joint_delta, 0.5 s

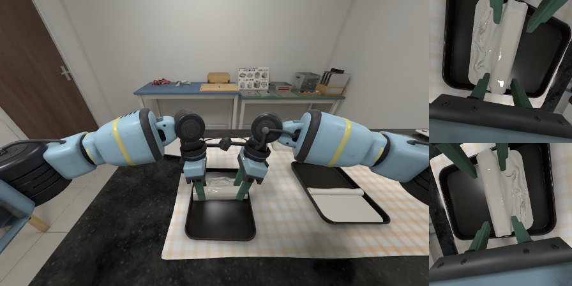R joints 120 31 -89 96 -73 81 -25, 491 -74 32, -17 27 -95, 98 1 -18, 46. L joints 117 21 -84 91 100 -92 -18, 489 38 33, -17 -13 -98, -99 -1 17, 46. Torso joints 381. Base. Head 0 35. Camera 212 0 401, 82 0 -57, 0 -100 0

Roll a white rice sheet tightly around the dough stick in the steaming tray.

R495499498502495495501500 L495499499497500501498500 B500500500
